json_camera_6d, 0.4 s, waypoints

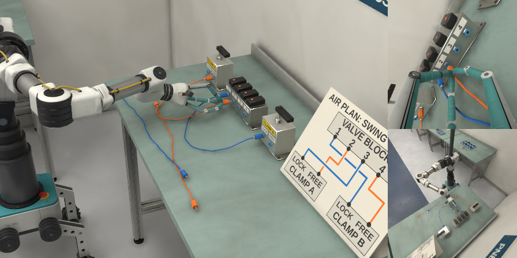R 92 -96 1980, 86 13 49, -35 85 39, 2, tips 0 -5 198, 8 2 199, -8 2 199. Base. Camera 1947, -1 -83 -56
{"arm": {"position": [0.092, -0.096, 1.980], "rotation": [0.365, 0.509, -0.780, -0.354, 0.850, 0.389], "gripper": 0.002, "thumb": [0.000, -0.005, 0.198], "index": [0.008, 0.002, 0.199], "middle": [-0.008, 0.002, 0.199]}, "base": [0.000, 0.000, 0.000]}

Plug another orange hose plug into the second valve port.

{"arm": {"position": [0.106, -0.101, 1.983], "rotation": [0.365, 0.510, -0.779, -0.355, 0.850, 0.390], "gripper": 0.000, "thumb": [0.000, -0.003, 0.197], "index": [-0.002, -0.001, 0.196], "middle": [0.002, -0.001, 0.196]}, "base": [0.000, 0.000, 0.000]}
